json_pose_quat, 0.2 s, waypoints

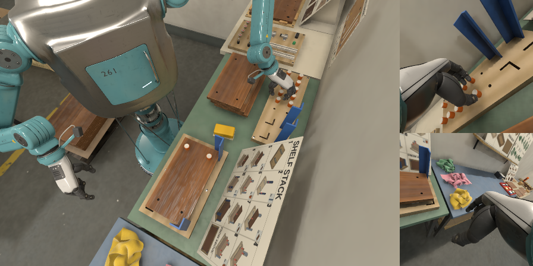R 376 -252 180, 2 18 -98, 95 -31 -3, 47, tips 15 4 124, 15 89 126, 6 44 74. L 352 532 86, 2 13 -99, -79 -60 -10, 37, tips 15 -21 125, 24 -72 125, 6 -73 125. Base. Camera 687 21 808, -42 16 -89, 47 88 -6
{"right": {"position": [0.376, -0.252, 0.180], "rotation": [0.065, -0.806, -0.585, -0.062], "gripper": 0.047, "thumb": [0.015, 0.004, 0.124], "index": [0.015, 0.089, 0.126], "middle": [0.006, 0.044, 0.074]}, "left": {"position": [0.352, 0.532, 0.086], "rotation": [0.064, -0.894, 0.442, 0.022], "gripper": 0.037, "thumb": [0.015, -0.021, 0.125], "index": [0.024, -0.072, 0.125], "middle": [0.006, -0.073, 0.125]}, "base": [0.000, 0.000, 0.000]}

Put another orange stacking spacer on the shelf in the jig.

{"right": {"position": [0.375, -0.253, 0.180], "thumb": [0.015, 0.004, 0.125], "index": [0.015, 0.088, 0.125]}, "left": {"position": [0.354, 0.544, 0.070], "rotation": [0.065, -0.892, 0.447, 0.022], "thumb": [0.015, -0.021, 0.124]}, "base": [-0.001, 0.000, 0.000]}
